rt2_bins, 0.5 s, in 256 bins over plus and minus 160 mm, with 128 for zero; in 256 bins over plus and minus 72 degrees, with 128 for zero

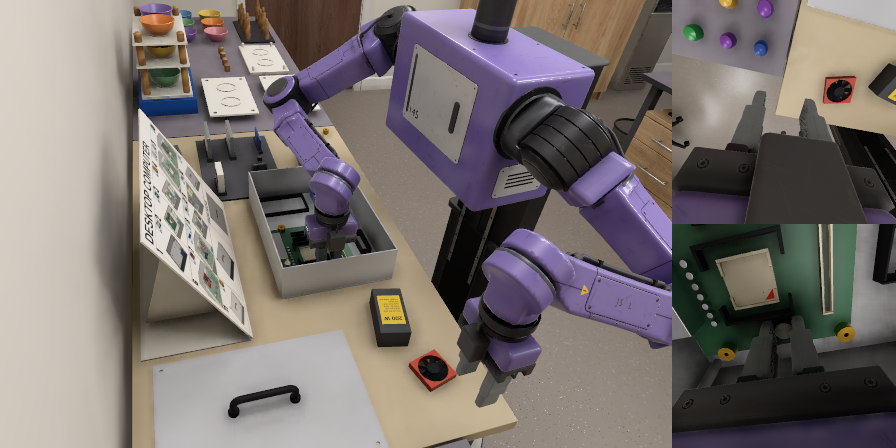R 318 5 26, 0 0 -100, -100 9 0, 19. L 279 420 170, 0 0 -100, -7 -100 0, 40. Base. Camera 652 685 740, -35 -70 -62, -92 39 8

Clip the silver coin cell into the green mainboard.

0 128 128 129 128 128 128 163 128 128 128 128 128 128 147 128 128 128
